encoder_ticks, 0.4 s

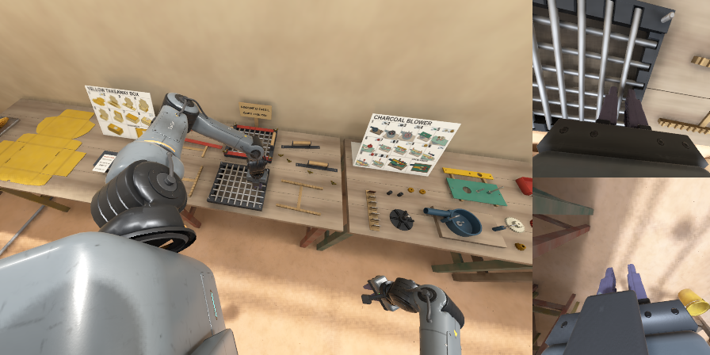R joints 58 10 -79 42 -68 -24 114, 554 -129 875, 0 -1 -100, 0 -100 1, 24. L joints 27 75 -69 95 -50 -17 -21, 308 481 872, 1 0 -100, 85 -53 0, 17. Torso joints 594. Base. Head 68 60. Camera 185 62 1710, 19 46 -87, 93 -37 0
2710,2163,1152,2523,1270,1775,3343,24,2357,2903,1260,3134,1485,1854,1811,17,594,0,0,2048,2822,2731

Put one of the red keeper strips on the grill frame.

2710,2163,1152,2523,1270,1775,3344,24,2348,2999,1266,3203,1494,1891,1745,23,594,0,0,2048,2822,2731
